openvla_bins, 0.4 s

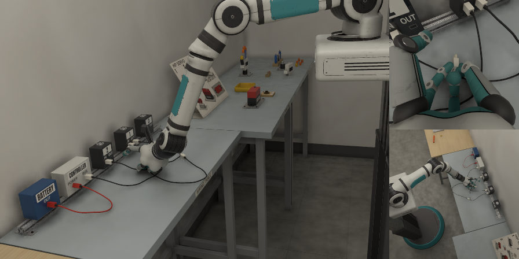R -183 126 1479, -46 36 81, 80 57 20, 58, tips 0 -74 147, -13 4 122, 10 13 150, 13 -17 92, -6 -6 146. Base. Camera 610, -7 -94 -33

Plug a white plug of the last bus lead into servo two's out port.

127 108 118 110 138 124 70 128 128 128 128 128 128 128 128 128 128 128 128 128 128 128 128 128 128
